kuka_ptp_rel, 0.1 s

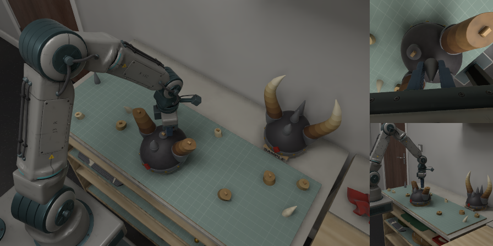R joints -13 24 -22 119 14 40 27, 488 -40 175, 1 0 -100, -71 -71 -1, 25. Torso joints 558. Base. Camera 9 -441 1042, 49 34 -80, 59 -80 2

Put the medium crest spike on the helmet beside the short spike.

PTP_REL {A1 -0.16, A2 -0.25, A3 -0.02, A4 0.40, A5 -0.07, A6 -0.17, A7 0.13}
GRIP(13.3)
